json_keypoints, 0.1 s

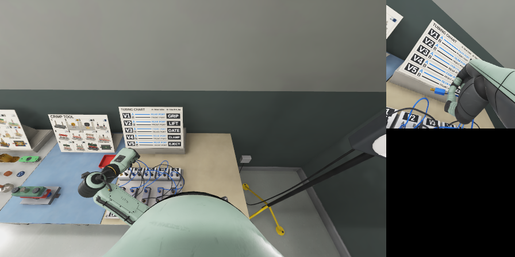R 461 334 233, 32 -9 -94, 91 -24 33, 0, tips 22 48 128, 26 60 130, 8 54 76, -14 52 67. Base. Head 0 49. Camera 108 0 903, 66 0 -75, 0 -100 0
{"arm": {"points": [422.6, 344.1, 346.5, 452.2, 336.3, 230.0, 470.5, 331.5, 236.7], "thumb": [21.8, 48.1, 128.3], "index": [25.5, 60.2, 130.0], "middle": [8.3, 54.3, 75.5], "ring": [-13.5, 51.6, 66.9]}, "base": [0.0, 0.0, 0.000], "head": [0.001, 0.851]}

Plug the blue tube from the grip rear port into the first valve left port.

{"arm": {"points": [408.3, 373.6, 347.9, 441.7, 356.3, 233.5, 460.3, 354.2, 241.0], "thumb": [25.8, 68.0, 116.3], "index": [30.0, 41.7, 117.0], "middle": [8.3, 54.5, 74.8], "ring": [-13.5, 50.9, 67.5]}, "base": [0.1, 0.0, 0.000]}
